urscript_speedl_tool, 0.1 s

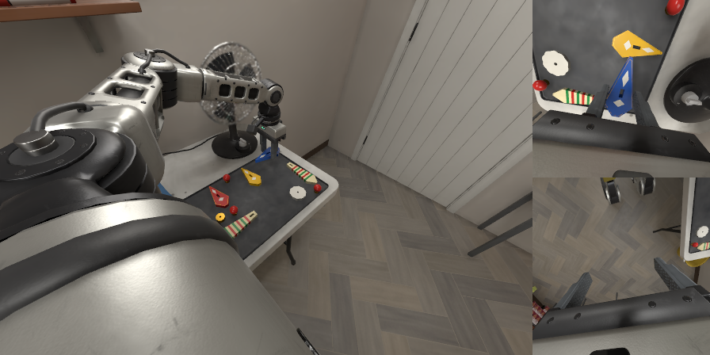R 338 130 56, 0 100 0, -66 0 75, 110. L 9 425 541, 0 100 0, -65 0 76, 43. Base. Head 49 46. Camera 1268, 0 72 70, 100 0 0

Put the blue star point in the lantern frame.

speedl(in_tool([0.000, 0.000, 0.000, 0.00, 0.00, 0.00]), a=5) # right
rq_move(0) # right
speedl(in_tool([0.000, 0.000, 0.000, 0.00, 0.00, 0.00]), a=5) # left
rq_move(178) # left
set_base([-0.048, 0.000, 0.06])
set_head([0.00, 0.00])
